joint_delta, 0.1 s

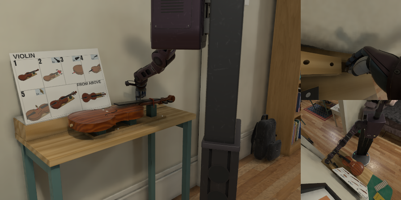R joints 23 38 10 31 4 -37 44, 408 -605 833, 0 0 -100, 39 -92 0, 3, tips 13 30 105, 20 47 106, 5 46 106, -8 34 56, -18 32 49. Torso joints 831. Base. Camera -152 895 1248, 30 -92 -24, -95 -31 -1

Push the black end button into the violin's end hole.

R501500500498500501500497t500503500i500498500m500497500r500500500l500500499 B500500500
